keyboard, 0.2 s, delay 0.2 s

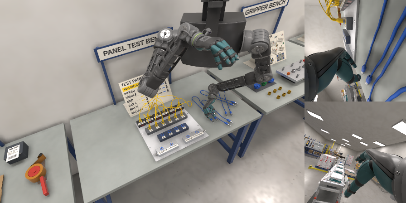R 244 371 586, 46 65 -61, 12 -72 -68, 96, tips 15 -12 123, 21 106 124, 4 106 125, -13 107 122. L 369 1070 942, 31 59 -75, 93 0 38, 14, tips 15 -26 124, 15 -68 125, 7 -44 74, -10 -40 66. Base. Camera 1109, -6 68 73, 100 9 0

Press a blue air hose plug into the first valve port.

L> a1 f6 s1 e1 x1
